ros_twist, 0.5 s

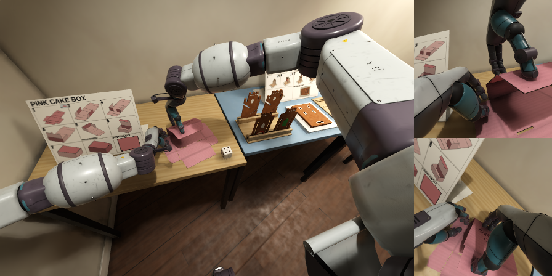R 705 -54 108, -32 -7 -94, 93 19 -33, 94, tips 21 1 153, 30 115 154, 6 115 154. L 710 26 28, 41 -37 -83, -91 -18 -37, 14, tips 22 -41 153, 30 -75 154, 6 -76 155. Base. Camera 148 -24 643, 62 -20 -76, -31 -95 0

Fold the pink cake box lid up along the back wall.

right_twist: {linear: {x: 0.098, y: 0.021, z: -0.048}, angular: {x: -0.06, y: 0.33, z: 0.01}}
right_gripper: {position: 0.093}
right_thumb: {thumb_x: 0.000, thumb_y: 0.001, thumb_z: 0.002}
right_index: {index_x: 0.000, index_y: 0.000, index_z: 0.000}
right_middle: {middle_x: -0.002, middle_y: -0.001, middle_z: 0.000}
left_twist: {linear: {x: 0.000, y: 0.000, z: 0.000}, angular: {x: 0.00, y: 0.00, z: 0.00}}
left_gripper: {position: 0.028}
left_thumb: {thumb_x: 0.000, thumb_y: 0.000, thumb_z: 0.000}
left_index: {index_x: 0.000, index_y: 0.000, index_z: 0.000}
left_middle: {middle_x: 0.000, middle_y: 0.000, middle_z: 0.000}
cmd_vel: {linear: {x: 0.000, y: 0.000}, angular: {z: 0.000}}
